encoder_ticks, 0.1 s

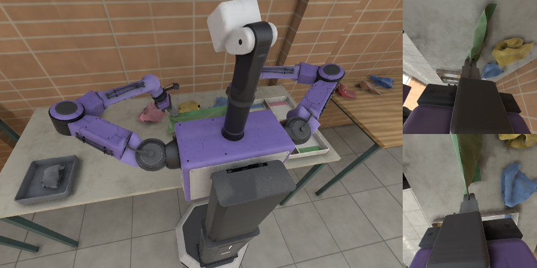R joints 123 55 60 121 -45 -81 -8, 427 -154 1002, 0 21 -98, 100 -2 0, 2. L joints 119 61 61 120 -43 -71 156, 433 142 1000, -1 -43 -90, 100 -5 1, 3. Torso joints 755. Base. Camera -283 189 1667, 63 -17 -76, -23 -97 3
3450,2672,2732,3424,1532,1121,1962,2,3408,2737,2738,3415,1562,1240,3820,3,755,0,0,2048

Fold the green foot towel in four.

3444,2702,2708,3494,1474,1156,1991,0,3388,2776,2725,3479,1496,1263,3843,0,754,0,0,2048
